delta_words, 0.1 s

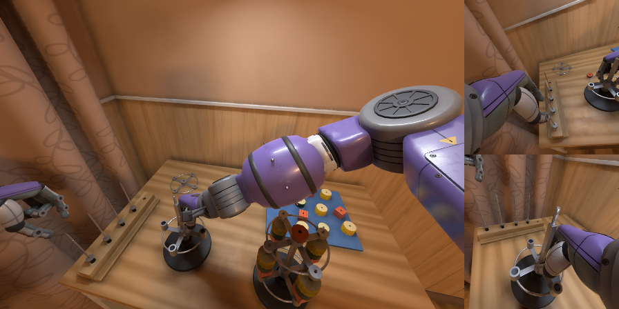R -137 432 269, -32 92 -21, -54 0 84, 9, tips 14 30 124, 15 64 125, 7 45 63, -10 43 56. L -376 322 212, 26 97 0, 6 -1 -100, 17, tips 15 -25 125, 16 -69 125, 6 -44 74, -10 -40 66. Base. Camera 533, 0 57 82, 100 0 0

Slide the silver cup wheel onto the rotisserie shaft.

R down 5 away 1 tipaway 0 close 9t504530487i506470486m500500500r499500500 L right 0 open 1t500500500i500500500m500500500r500500500 B500500500
